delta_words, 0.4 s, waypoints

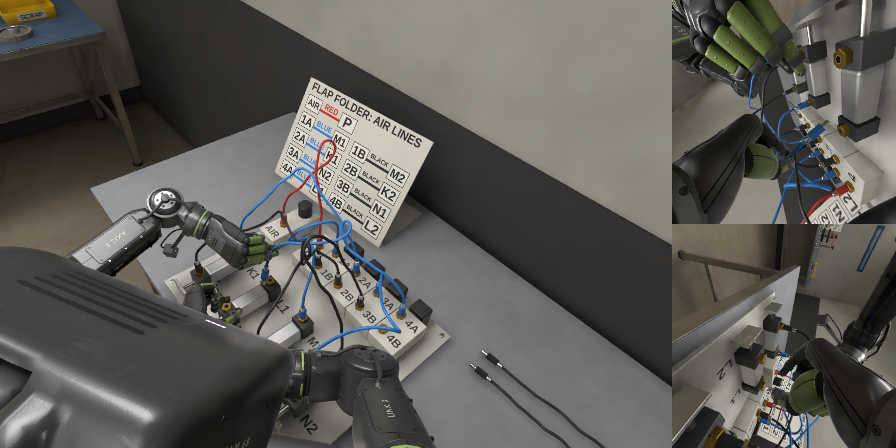R -170 730 479, 61 50 62, -71 0 70, 11, tips 15 28 124, 15 65 125, 6 43 74, -10 40 66, -22 39 60. L -96 677 582, 82 40 40, -43 -3 90, 0, tips 16 -40 125, 17 -52 126, 6 -45 63, -10 -43 55, -22 -42 51. Base. Camera 826, 4 71 70, 100 -6 0

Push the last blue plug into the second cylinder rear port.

R right 0t500500500i500500500m500500500r500500500l501500500 L right 0t504465482i506532482m500500500r500500500l500500500 B500500500
